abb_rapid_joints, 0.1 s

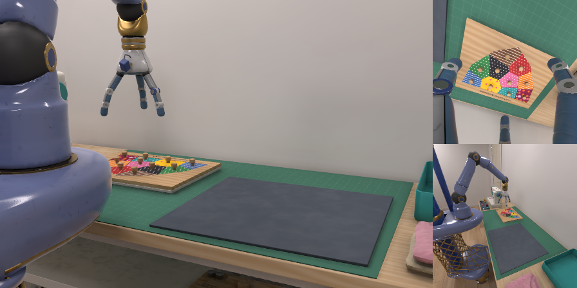R joints -25 28 -14 101 8 52 -75, 511 111 187, 1 0 -100, 14 99 0, 142, tips 0 -82 147, 71 41 147, -71 41 146. Torso joints 530. Base. Camera -479 -627 346, 87 45 -20, 46 -89 -1
MoveAbsJ [-25.1,27.8,-14.4,101.3,8.5,51.5,-75.2], vmax, fine, tool0;
g_MoveTo 142.1;
Set_thumb [0.0,-81.8,146.6];
Set_index [71.0,41.0,146.5];
Set_middle [-70.8,40.9,146.2];
Set_torso [529.7];
Set_base [0.0,0.0,0.0];

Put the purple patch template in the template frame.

MoveAbsJ [-25.3,27.1,-15.0,102.5,8.4,51.5,-73.7], vmax, fine, tool0;
Set_thumb [0.0,-81.7,146.6];
Set_index [71.4,41.0,146.2];
Set_middle [-70.6,40.9,146.3];
